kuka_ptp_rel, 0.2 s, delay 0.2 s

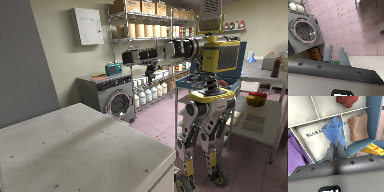R joints 80 50 -103 100 90 -96 113, 351 -280 895, -40 -21 -89, -79 -41 45, 11. L joints 72 72 -90 127 53 -67 -29, 418 271 939, 42 -1 -91, -91 3 -42, 22. Torso joints 465. Base. Camera -746 714 1266, 89 -29 -34, -33 -94 -6

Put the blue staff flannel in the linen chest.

R: PTP_REL {A1 -1.07, A2 -1.43, A3 0.02, A4 -1.99, A5 -1.00, A6 1.61, A7 -0.44}
R: GRIP(7.9)
